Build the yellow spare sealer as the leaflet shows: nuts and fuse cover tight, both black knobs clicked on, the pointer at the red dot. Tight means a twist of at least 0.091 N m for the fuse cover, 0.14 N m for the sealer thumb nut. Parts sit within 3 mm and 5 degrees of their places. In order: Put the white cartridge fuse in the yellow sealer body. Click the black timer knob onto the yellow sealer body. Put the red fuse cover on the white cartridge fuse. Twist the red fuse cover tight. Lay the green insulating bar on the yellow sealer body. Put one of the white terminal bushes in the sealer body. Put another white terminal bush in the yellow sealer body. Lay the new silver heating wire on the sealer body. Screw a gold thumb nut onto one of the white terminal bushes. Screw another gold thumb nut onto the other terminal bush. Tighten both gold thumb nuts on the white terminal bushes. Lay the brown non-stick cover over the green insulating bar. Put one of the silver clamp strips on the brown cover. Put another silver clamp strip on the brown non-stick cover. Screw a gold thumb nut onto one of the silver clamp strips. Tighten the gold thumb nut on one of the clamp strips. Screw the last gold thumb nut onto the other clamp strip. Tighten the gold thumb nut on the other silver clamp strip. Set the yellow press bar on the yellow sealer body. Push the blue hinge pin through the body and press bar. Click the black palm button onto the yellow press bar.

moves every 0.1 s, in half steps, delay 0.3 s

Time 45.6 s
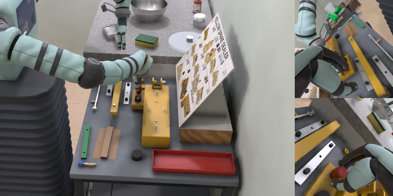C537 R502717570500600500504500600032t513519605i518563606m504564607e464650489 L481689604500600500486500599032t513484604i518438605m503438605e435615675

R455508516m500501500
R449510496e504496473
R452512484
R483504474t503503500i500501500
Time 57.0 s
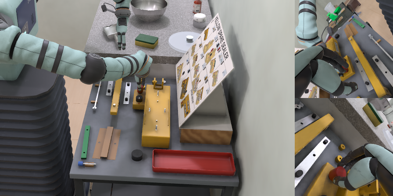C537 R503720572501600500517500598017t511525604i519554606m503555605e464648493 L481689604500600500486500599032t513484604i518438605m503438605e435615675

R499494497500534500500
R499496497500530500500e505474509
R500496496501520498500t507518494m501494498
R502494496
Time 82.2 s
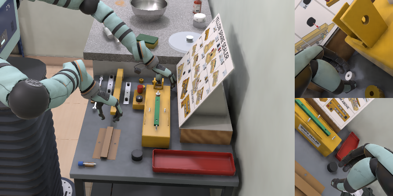C537 R477697495500600500600500494026t512520604i518558605m503558605e437628427 L532731589517598496404518522026t513480604i518442606m503441605e447652625

Lt500496500i500506500m500505500
Lt500496500i500506500m500505500
Lt500501500i500501499m500505500
Lm500506500
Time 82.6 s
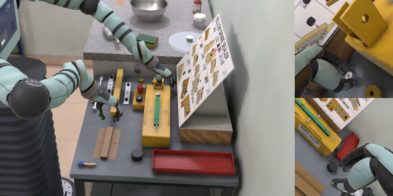C537 R477697495500600500600500494026t512520604i518558605m503558605e437628427 L532731589517598496404518522015t513475604i518449606m503447605e447652625

Lt500495499i499505499m500501499
L496484500t501489498i499508499m500500499
L496466500t501490498i499507499e506472511
L496444498t500495499m500501499
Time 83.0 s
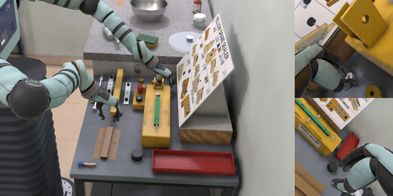C537 R477697495500600500600500494026t512520604i518558605m503558605e437628427 L532731589517598497404518522012t513476605i518450605m503452606e447652625

L497422496m500505498
L495406487t499497499m500506497
L491400472499502502500i500502499m500506497
L486424436499514502500t500495499i500503499m500502500
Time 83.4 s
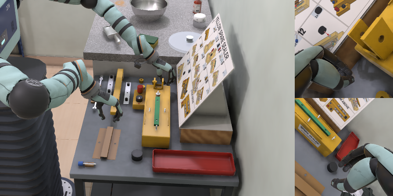C537 R477697495500600500600500494026t512520604i518558605m503558605e437628427 L532723589518598497404518522004t513470604i517457605m503450606e447647628

L497500501500500500500t500501501i501500501m500499502
Lt500499501i501500501m500502502
Lt500498501m500503501
Lt500496500i500501500m500504500
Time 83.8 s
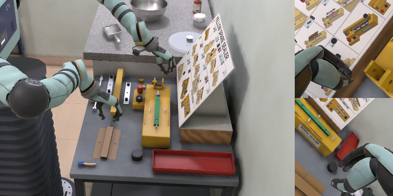C537 R477697495500600500600500494026t512520604i518558605m503558605e437628427 L530706581517598496405518526000t513467603i517458604m503455604e448635632

Lt500495500
Lt500496499i499504499m500502499
Lt501492497i499507497m500503498
L498498499t501490496i499508497m501504498
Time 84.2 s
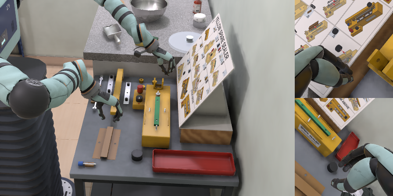C537 R477697495500600500600500494026t512520604i518558605m503558605e437628427 L531710586517598496404518522000t513466605i518457606m503458605e447638632

Lt502489496i499508497
hold
hold
L494504504500498500500t502493497i500505498m500500499
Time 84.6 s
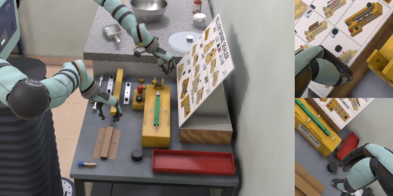C537 R477697495500600500600500494026t512520604i518558605m503558605e437628427 L531710586517598496404518522000t512464604i518458605m504459604e447638632

L488514507500494500500t501503500i500495501m499492501
L481530513500488500500t501512500i501486500m499487501
L475546521500484500500t501514500i500483501m500484501
L471550524500482500500i500486500
L472546522500482500500t500507500i500492499
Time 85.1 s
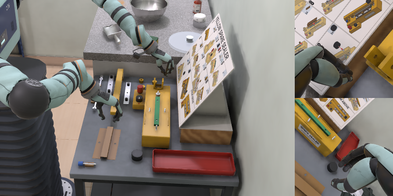C537 R477697495500600500600500494026t512520604i518558605m503558605e437628427 L530713587517598497403518519000t512467604i518458605m504455605e447639633

L480538515500488500500e490530498
L489528506500494500500e497518492
L493516501e500512491
Le501506494
